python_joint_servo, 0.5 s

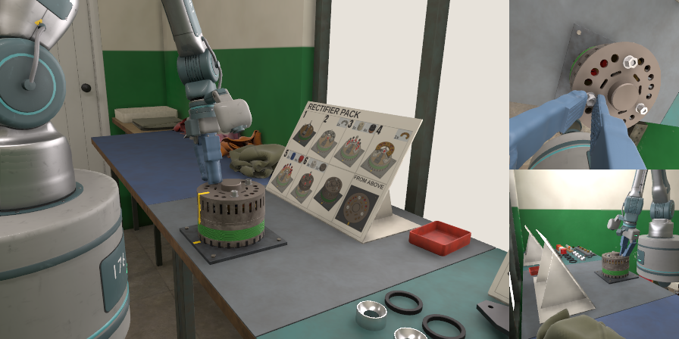R joints -48 27 130 -28 32 -133, 330 239 133, 11 -24 -96, 41 -87 27, 12. Torso joints 255. Camera 328 -631 399, 10 96 -27, 99 -11 0
arm.servo_j([-0.832, 0.474, 2.271, -0.481, 0.556, -2.316])
arm.gripper.move(0.012)
torso.move(0.255)

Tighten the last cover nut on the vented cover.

arm.servo_j([-0.814, 0.494, 2.226, -0.357, 0.622, -2.151])
arm.gripper.move(0.009)
